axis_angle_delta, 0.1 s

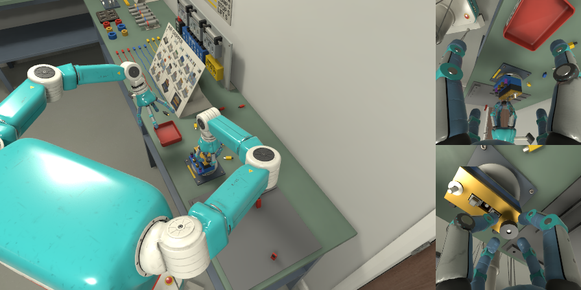R 502 -131 115, -1 0 -100, -71 -71 1, 40, tips 0 -26 123, 26 0 123, 0 27 124, -26 0 123. L 567 137 168, -8 -44 -90, 81 49 -32, 126, tips 0 73 123, 73 0 123, 0 -73 123, -73 0 123. Base. Camera -145 -409 1057, 59 22 -77, 39 -92 3

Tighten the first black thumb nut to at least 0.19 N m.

right position: 0.0 0.0 -0.4; rotation: 0.03 -0.04 -1.00 0.2; gripper: 3.0; thumb: 0.0 0.5 0.0; index: -0.5 0.0 0.0; middle: 0.0 -0.6 0.0; ring: 0.6 0.0 0.0
base: 0.0 0.0 0.0
